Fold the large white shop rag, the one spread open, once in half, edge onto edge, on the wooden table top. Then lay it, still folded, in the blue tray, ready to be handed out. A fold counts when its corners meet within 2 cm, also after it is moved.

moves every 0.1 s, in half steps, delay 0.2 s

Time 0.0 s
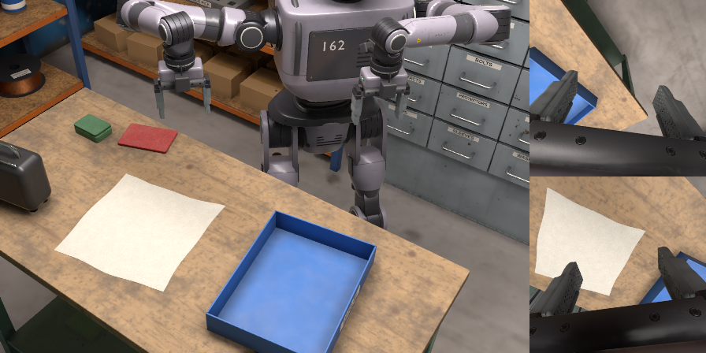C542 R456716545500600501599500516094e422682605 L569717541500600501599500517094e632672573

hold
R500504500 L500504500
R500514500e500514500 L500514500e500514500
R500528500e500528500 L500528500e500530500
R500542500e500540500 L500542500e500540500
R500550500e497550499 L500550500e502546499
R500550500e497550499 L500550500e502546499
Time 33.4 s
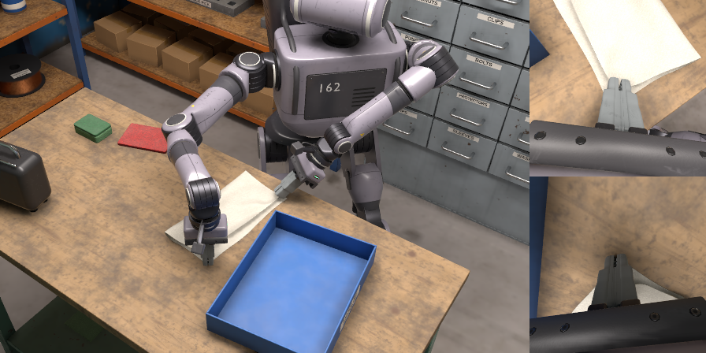C542 R470782488500600500400500492002e451740557 L513779542433572482475500597002e606701573

hold
hold
L498500501
hold
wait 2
R505500496 L502500499
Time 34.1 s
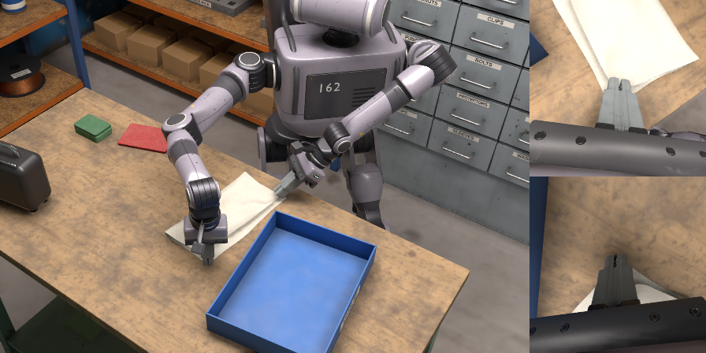C542 R470782488500600500400500492002e451740557 L513779542433572482474500597002e606700574

R509500492 L504500498
hold
hold
R500500500
hold
R500500500500500500520 L500500500500500500520
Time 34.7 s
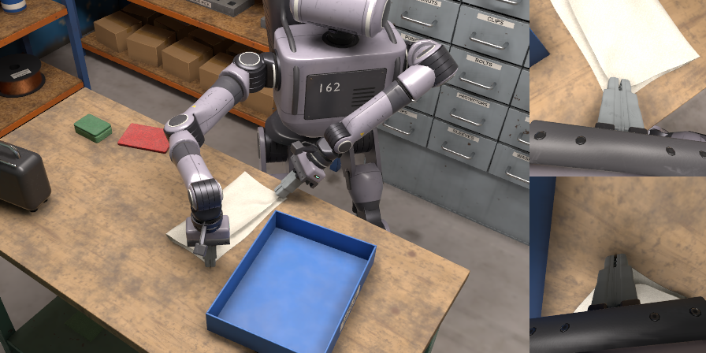C542 R471782487500600500400500492002e453740556 L513779542433572482474500597002e606701574

R500498500 L500498500
hold
L500498500
R500498500 L500498500
L500496500
R500496500 L500494500
R500488500 L504488500
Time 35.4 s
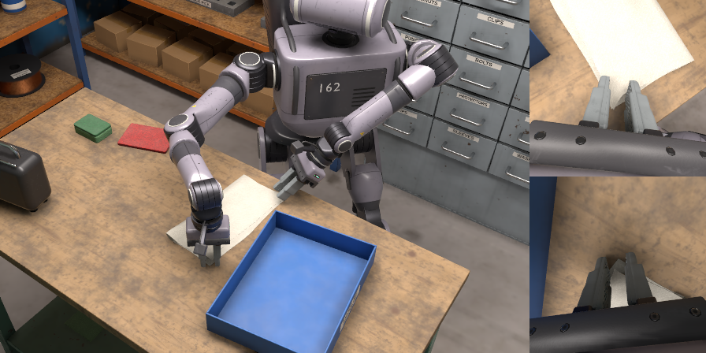C542 R471781487500600500400500492022e453739556 L513778542433572482474500597022e606700574

R500478500 L510478502
R500468500 L517464504
R500460500500498500503 L521454504
R499462503500494500500 L530448504
R497468508499488498509 L542446506500500500504
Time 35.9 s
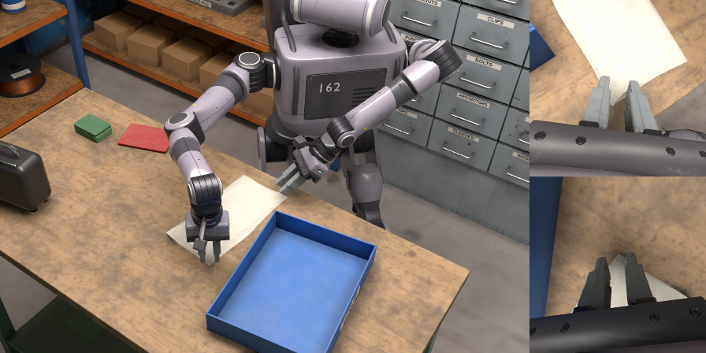C542 R471777487500600500400500492022e453737555 L515773542433572482474500597022e609697575

R494474511497480499500 L555444507
R493474514497476497506 L566440507500500500507
R491472515497472497500 L573434508
R492474517497470497508 L574432510
R491480519496470495500 L575440513501496497500
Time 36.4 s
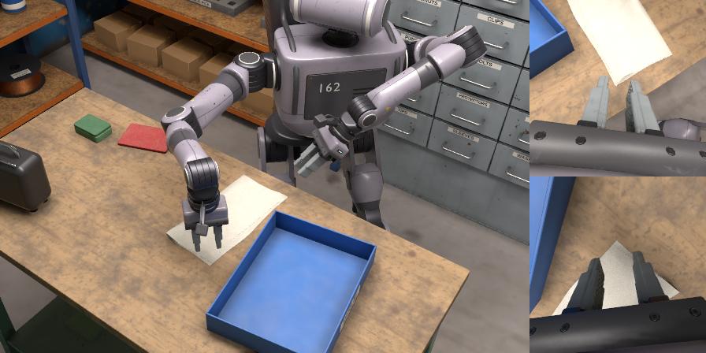C542 R470768489501600498402501479037e451734557 L528758544433572482474500597029e625690580

R490486522496468495508 L576452520502490495500e561468556
R486496523496466495500 L573462528502486495500e552462565
R487502525494466496507 L572470530502484495500e547466569
R489504524494466496500 L569476529502482495500e541470571
R488502523497468497505 L567478530502482495500e534470575
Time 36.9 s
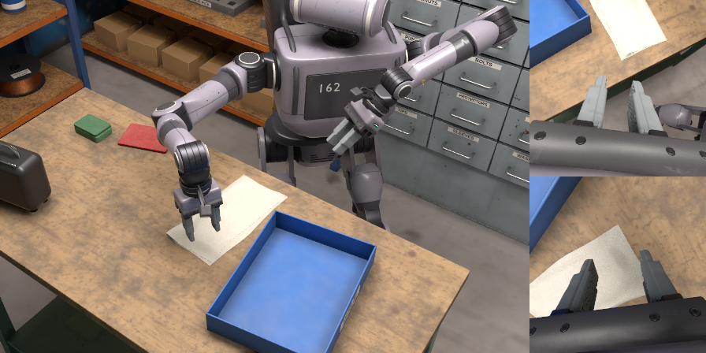C542 R468763494505600496412503453053e444734562 L546744548435573479469500595029e644683593

R489502520497472497500 L559480527502484495500e525474570
R492502517497476497503 L549482523502486495500e520480561
R493502514498482496500 L538488517503490497500e514488548
R495502509499486498500 L529490512501492497500
R498502505 L516494506
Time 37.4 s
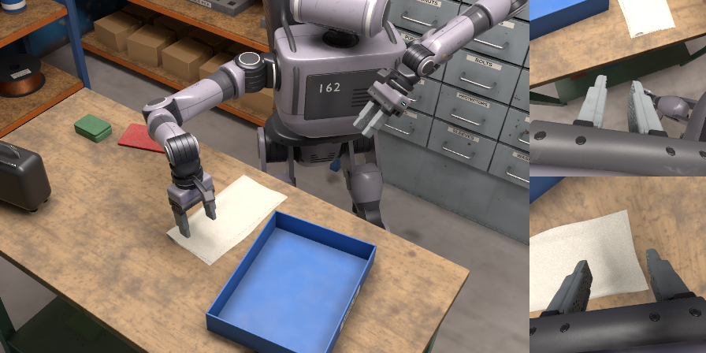C542 R464764500511599493431503428068e438736568 L565737557442576470454500589029e653676612

hold
R500500500
hold
R500502500 L500500500
R498514501
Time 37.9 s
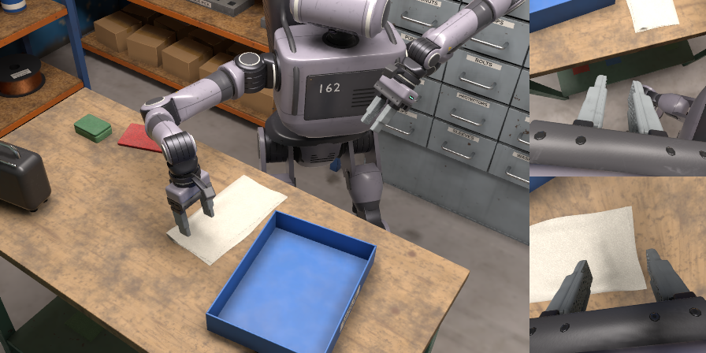C542 R464764502512599493435503424068e436736570 L569736559444577469451500587029e655675617

R494530502498500501500
R493542503
R493548505498500501500
R495550504498500501500e487508516
R496548502
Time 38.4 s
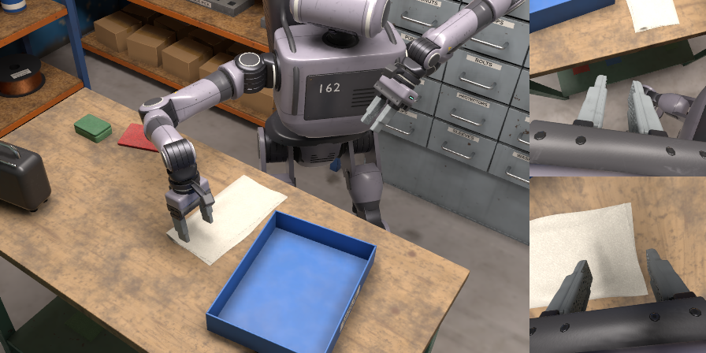C542 R463771502512599493435502424068e435738571 L569736559444577469451500587029e655675617

R498540501
R498530501
R500518500
R500506500
hold
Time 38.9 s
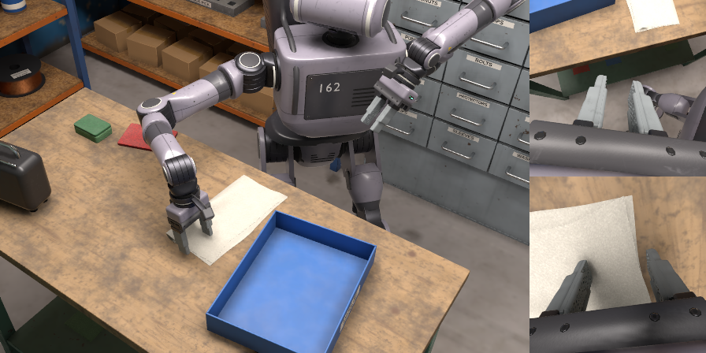C542 R462782503511599492435501424068e433740575 L569736559444577469451500587029e655675617

hold
R500502500
R500508500
R500512500
R500516500
R500518500
hold
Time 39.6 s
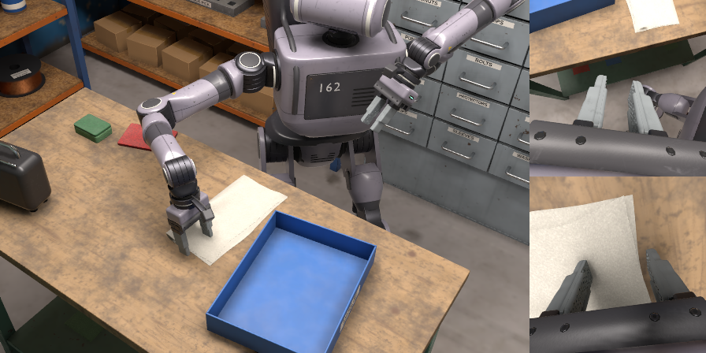C542 R462783503512599492435501424068e433741575 L569735559444577468451500587029e655675617

hold
hold
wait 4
R499518498501500502500
hold
R499518498501500502500
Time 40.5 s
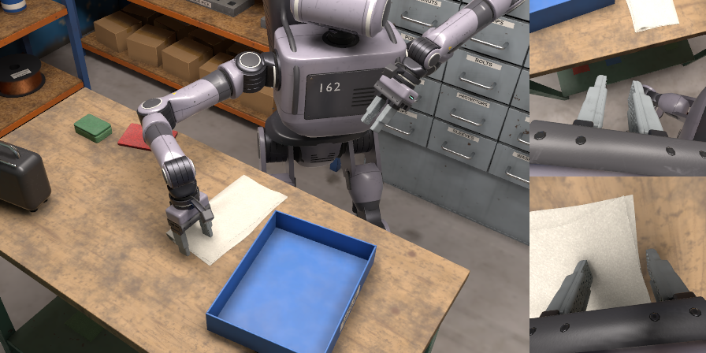C542 R462783503512599492435502424068e433741575 L569736559444577468451500587029e655675617

hold
hold
R499516498500500500493
hold
R500516500498500501500
hold
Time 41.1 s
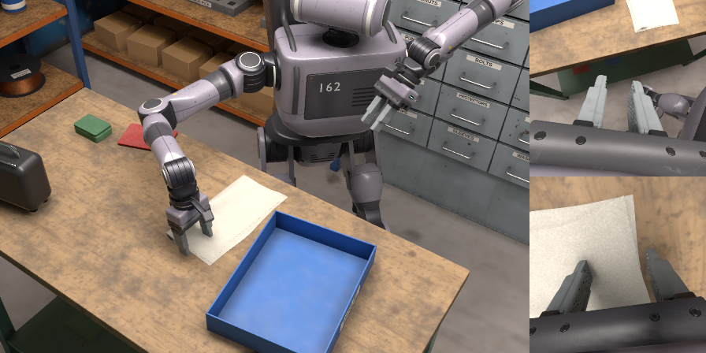C542 R462783503512599494435503424068e433741574 L569736559444577468451500587029e655675617

R501518502500500500493
R502518506
R503518507499500503493
R507518510
R507518512500500500493
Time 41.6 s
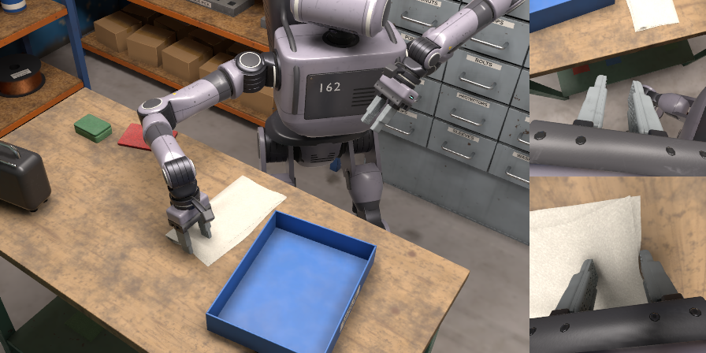C542 R463783503513599493435503424054e433741574 L569736559444577468451500587029e655675617

R510518513
R509518511501500502493
R509518511503500501500
R509518511502500499493
R510518513
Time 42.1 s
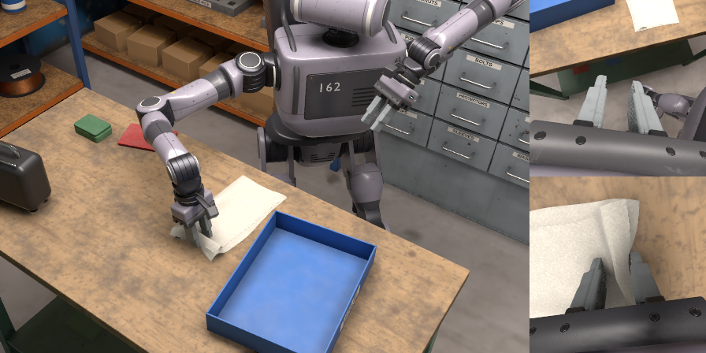C542 R465783506513599493435503424032e432741576 L569735559444577468451500587029e655675617

R507518512502500499493
R509518511
R507518510502500499493
R507518512
R505518507503500501495
